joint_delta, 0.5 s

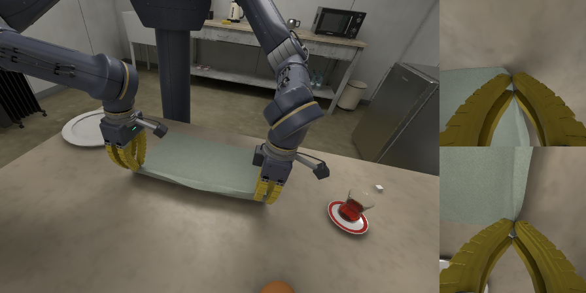R joints 62 30 -84 95 -146 101 -30, 565 -137 50, 0 0 -100, 90 -44 0, 0. L joints 56 16 -53 58 86 -113 -50, 719 190 50, 0 0 -100, 89 -45 -1, 0. Camera 1002 -21 453, -76 22 -62, 21 97 9

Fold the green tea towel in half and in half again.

L500500500500500500500499
